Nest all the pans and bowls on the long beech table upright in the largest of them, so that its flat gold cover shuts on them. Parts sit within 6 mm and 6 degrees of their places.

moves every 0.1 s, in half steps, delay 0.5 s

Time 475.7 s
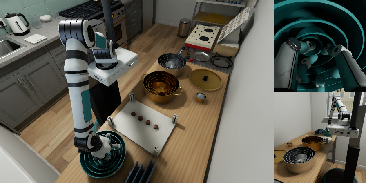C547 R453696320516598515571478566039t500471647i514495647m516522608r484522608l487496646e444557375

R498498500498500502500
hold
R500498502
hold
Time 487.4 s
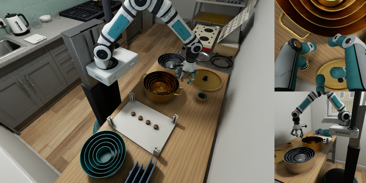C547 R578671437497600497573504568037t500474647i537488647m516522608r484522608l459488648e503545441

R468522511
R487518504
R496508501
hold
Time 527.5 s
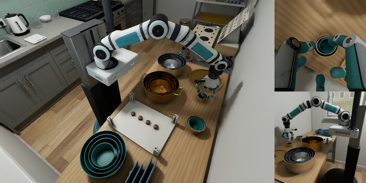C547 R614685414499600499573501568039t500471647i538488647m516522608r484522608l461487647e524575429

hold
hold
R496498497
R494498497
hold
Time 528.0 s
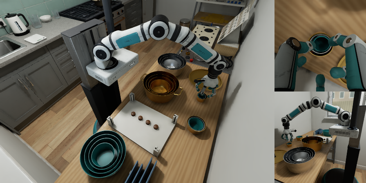C547 R615688417500600500573500568039t500471647i538488647m516522608r484522608l461487647e525577431

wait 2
Rt500497501i503499501m501501504r499501504l498500501
Rt500483505i514495503m506508521r494508521l487496503
Rt500462505i531490503m520527537r480527537l470490504
Rt500451500i540487500m529540534r471540533l461487500
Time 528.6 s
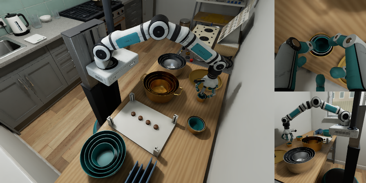C547 R615688416500600500573500568039t500471647i538488647m516522608r484522608l461487647e525577430

Rt500456495i534489496m531542517r469542517l466489496
Ri521493496m520527503
Rm510513498r490514498l491497497
Rm503505499r497505499
hold
Rl499500500
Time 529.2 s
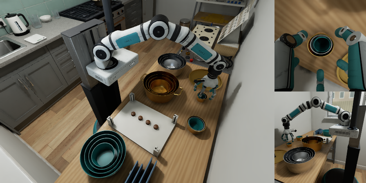C547 R615688416500600500573500568100t500436652i565479651m533545644r468545644l435479651e525577430

hold
R498508500t500505500i496501500m498497500r502497500l504501500
R496526501t500509500i493503500m496494500r504494500l508502500
R495536503t500511500i490503500m494492500r506492500l510503500
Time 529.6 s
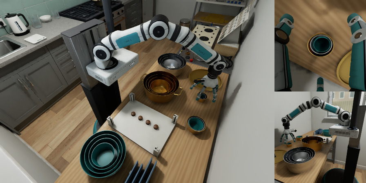C547 R615688416500600500573500568158t500410647i586472647m553572647r448572647l415472646e525577430

R496532501t500510500i490503500m494491500r506491500l510503500
R496524501t500508500i490503500m494491500r506491500l510504500
R496522499t500506500i490503500m494491500r506491500l510504500
R498516500t500504500i490503500m493491500r506491500l511504500
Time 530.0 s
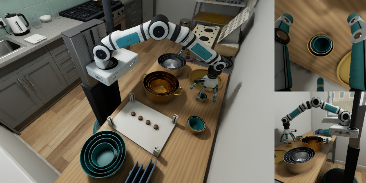C547 R615689416500600500573500568158t500411647i585472647m552572647r448572647l415473647e526577430

Rt500505500i490503500m493491500r507491500l511503500
Rt500506500i490503500m493491500r507491500l511503500
Rt500508500i490504500m493491500r507491500l511503500
Rt500508500i490504500m493490500r507491500l511504500
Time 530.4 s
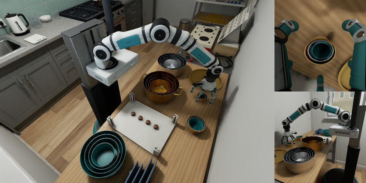C547 R614696417500600500573500568136t500424647i573476647m545562647r455562647l428476647e527581430

Rt500509500i490504500m494492500r506492500l505502500
Rt500509500i496501500m497496500r503496500l505502500
Rt500509500i495501500m497496500r503496500l506502500
Rt500509500i494502500m496494500r504494500l509503500
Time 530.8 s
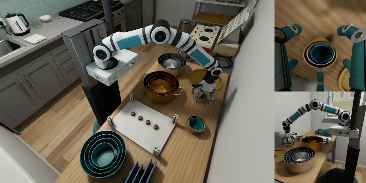C547 R614698417500600500573500568114t500431647i561480647m537551647r463551647l441481647e528583430

Rt500510500i491503500m494492500r506492500l510503500
Rt500510500i489504500m493491500r507490500l511504500
Rt500511500i488504500m493490500r507490500l511504500
Rt500511500i488504500m497496500r507490500l502500500
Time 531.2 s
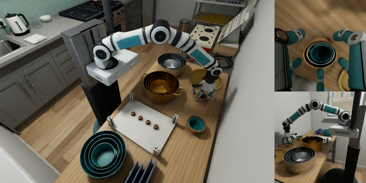C547 R614698417500600500573500568092t500441647i550484647m530542647r470542647l450484647e528583430

Rt500506500i497501499m498498499r501498499l503501499
Rt500513495i480507492m488483492r512483492l520507492
Rt500525488i464512481m478469481r522470480l537512481
Rt500534482i454515471m472461471r529461470l546515471
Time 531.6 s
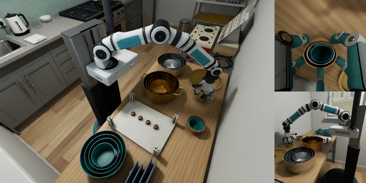C547 R614698417500600500573500568072t500453647i542486647m525535647r475535647l460487647e528583430

Ri455514472m473462472r528462471l545515472
Rt500532484i456514473m473463473
Rt500531485
Rm472463473l544514473
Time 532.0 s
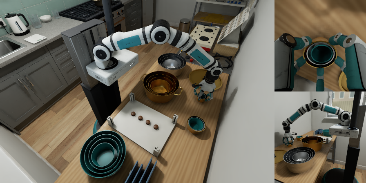C547 R614699417500600500573500568065t500459647i539487647m524533647r476533647l461487647e528583430

hold
R496490499
R496480499
R496466499
R496456499
R498454500i457515473r527461472
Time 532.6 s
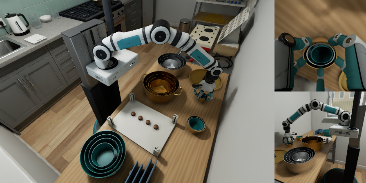C547 R614698417500600500573500568063t500460646i538487646m524532646r477532647l462488646e528583430

R498462500
R498474500
hold
R498494500
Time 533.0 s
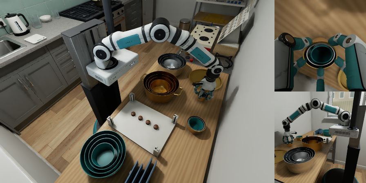C547 R614694417500600500573500568063t500460646i538487646m523532646r477532647l462488646e527580430

hold
hold
R495476495
R488456484m471464473r527462472
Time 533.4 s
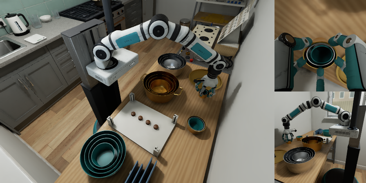C547 R614687416500600500573500568063t500460646i538488646m523532646r477532647l462488646e525576431

R475456456
R459472429
R451486409
R448492403
R447496401
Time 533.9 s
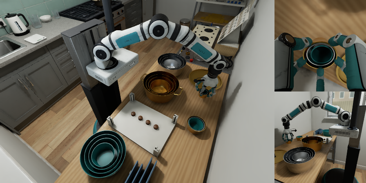C547 R614686416500600500573500568063t500460646i538488646m523532646r477532647l462488646e525575431

R446498403
R446498403
R448496403
R446498403
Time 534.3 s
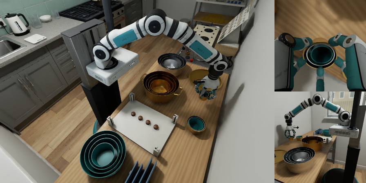C547 R607679402500600500573500568063t500460646i538488646m523533646r477532647l462488646e520568424

R448502405
R459522425
R473542451
R485544477
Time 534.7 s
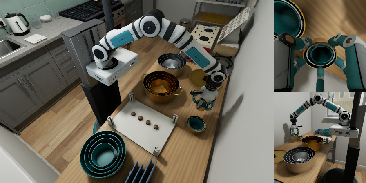C547 R597679381500600501573500568063t500460646i538488646m523533646r477532647l462488646e515565415

R495536493
R498526500i457515474l544516473
R496520501
R498510502
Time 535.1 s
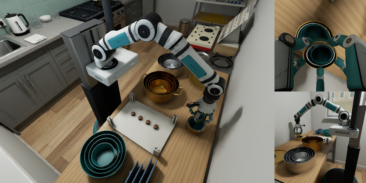C547 R587681361500600501573500568063t500460646i538488646m523533646r477532647l462488646e511567405

hold
R498498500
hold
Rt500524490i466512483m477471482r522469481l535513482
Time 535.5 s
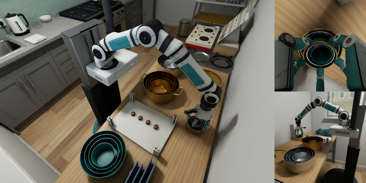C547 R585690358500600500573500568063t500460646i538488646m523533646r477532647l462488646e512571403

Rt500508497i487504496m491489496r508488496l513505496
Rt500499500i500500501m500500501r500500501l500500501
Ri501500500m501500500r500501500
Rm500500499l500500499
Rt500500499i500500499m500500499r500500499l500500499
Rt500498499i502500499m501501499r499501499l498500499
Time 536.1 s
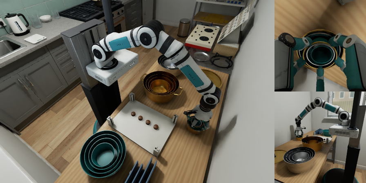C547 R585692359500600500573500568064t500460646i538488646m523533646r477532647l462488646e513572402

Rt500494500i506498500m503505500r496505499l495498500
Rt500493501i506497500m504505500r496505499l495498500
Rt500496501i504498500m503503500r497503500
Ri501499500r499501500l499499500
Rt500501500
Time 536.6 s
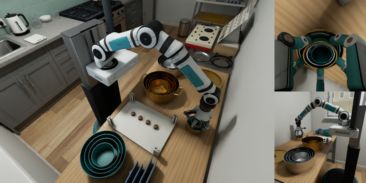C547 R585692359500600500573500568069t500458646i541488647m525535646r475535647l459487647e513572402

hold
hold
R496468499t500503500i497501500m498498500r502497500l503501500
R496438501t500506500i494502500m496495500r504495500l506502500
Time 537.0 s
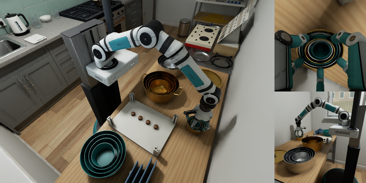C547 R586692359500600500573500568081t500451646i546485647m528539646r471539646l454485646e513572403

R490414511t500509500i491503500m494492500r506492500l509503500
R482412527t500511500i489503500m493491500r507491500l511503500
R468432552t500511500i489503500m494491500r507491500l511504500
R454460574t500503500i498501500m499498500r501498500l502501500
R448482585t500509497i487504496m493489496r508489496l512504496
R446492589t500501500i499501500m500499500r501499500l501500500
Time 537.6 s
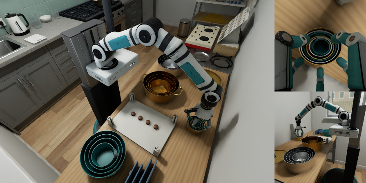C547 R585685359500600500573500568076t500455646i544486647m527537646r473537646l457486646e511568404

R446498589t500503501i496501501m498498501r502497501l503501501
R445498591t500501500i497501500m498498500r502498500l503501500
R445498591t500515493i479507490m487482490r513482490l521507490
R444498588t500501500i499500500m499499500r500499500l501500500
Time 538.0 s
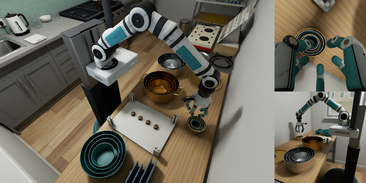C547 R579672369500600500573500568053t500466646i533489647m520528646r480528647l468490647e503554411

R444498588t500504499i494502498m497495498r504495498l506502498
R446498589t500493504i511496505m506509505r493509505l489497505
R446498589r496506503l493498503
R445498591
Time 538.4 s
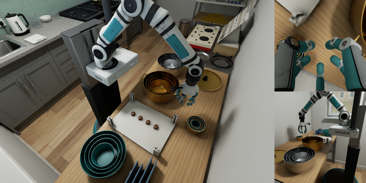C547 R568671388500600500573500568045t500470646i528491646m518525646r482525646l471491646e496543421

R445498591i503499501
R446498587
R451500577
R459504566
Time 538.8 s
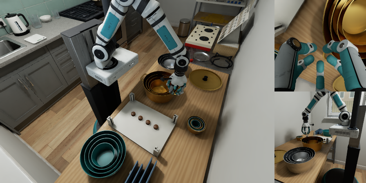C547 R556671408500600500573500568031t500475645i521493644m514518644r487518644l479493644e487536430

R473514542
R485522520
R493516505
hold
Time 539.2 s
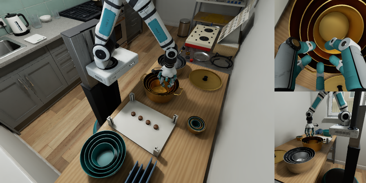C547 R545671427500600500573500568042t500471646i528491646m517524646r483524646l472491646e479531438

hold
hold
R498514500
R498534500
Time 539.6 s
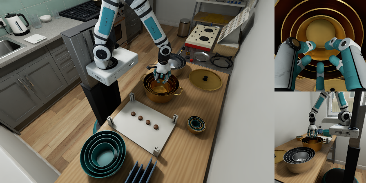C547 R539674437500600500573500568042t500471646i528491646m517524646r483524647l472491647e477530441

R498554500
R498566500
R498572500
R496572499
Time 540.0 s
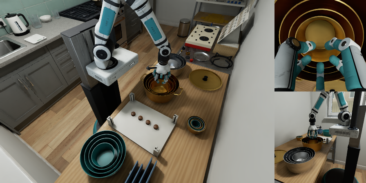C547 R539675437500600500573500568042t500471646i528491646m517524646r483524647l472491647e478530441

R496564499
R498554500
R498538500
R496522499
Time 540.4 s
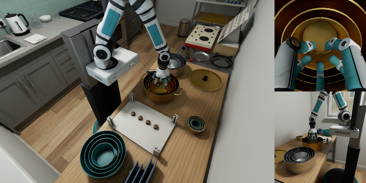C547 R539686437500600500573500568042t500471646i528491646m517524646r483524647l472491647e488535441

R496508499
hold
hold
Rt500487500i510497500m507509500r494508500l490496500
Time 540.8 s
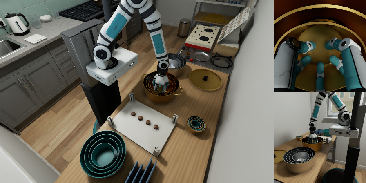C547 R539700437500600500573500568042t500471646i528491646m517524646r483524647l472491647e500543440

Rt500482500
Rt500481500i511497500m507509500r494509500l490496500
Rt500481500i512497500r494509500l489497500
Rt500481500i512499501r494509500
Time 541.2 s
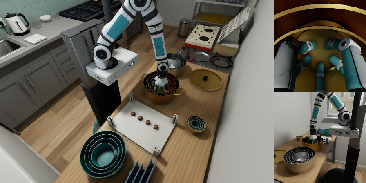C547 R538703437500600500573500568042t500471646i528491646m517524646r483524647l472491647e503545439

Rt500481500i513500501m506513502r495510500l488500500
Rt500479500i515503501m505514502r495511501l487502500
Rt500478501i515504501m504515503r495514503l486504501
Rt500477501i516505501r494516504l484505501
R498500500
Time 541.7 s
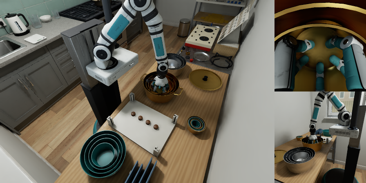C547 R539703437500600500573500568043t500467645i531488645m518522645r483521644l468488646e503545439

hold
hold
hold
R498490500
R498480500
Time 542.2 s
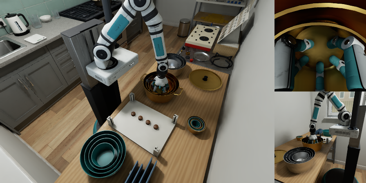C547 R539703437500600501573499568044t500465646i533491646m517524646r485520644l467489646e502545439

R498466500
R496460499
R496460499
R496470499
R498482500
